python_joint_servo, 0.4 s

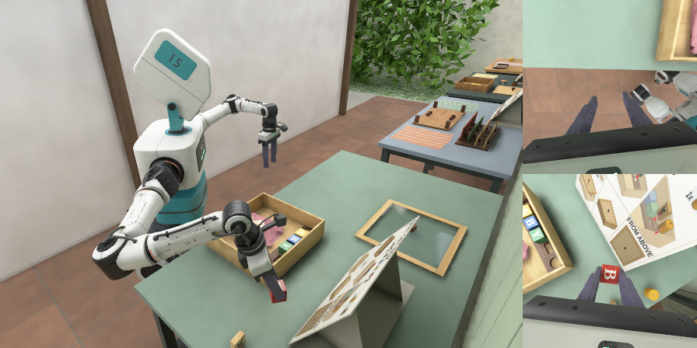R joints 114 99 -96 103 92 -88 -5, 398 -537 153, 34 5 -94, 16 -99 1, 39. L joints 103 52 -91 110 101 -96 24, 425 231 136, 0 0 -100, -56 -83 1, 60. Torso joints 289. Base. Camera 352 -1090 801, 2 88 -48, 100 -4 -3
right.servo_j([1.989, 1.729, -1.667, 1.797, 1.602, -1.541, -0.083])
right.gripper.move(0.039)
left.servo_j([1.795, 0.910, -1.587, 1.912, 1.761, -1.676, 0.418])
left.gripper.move(0.060)
torso.move(0.289)
base.move(0.000, 0.000, 0.000)

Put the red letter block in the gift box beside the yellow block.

right.servo_j([1.948, 1.653, -1.644, 1.934, 1.690, -1.512, -0.095])
right.gripper.move(0.029)
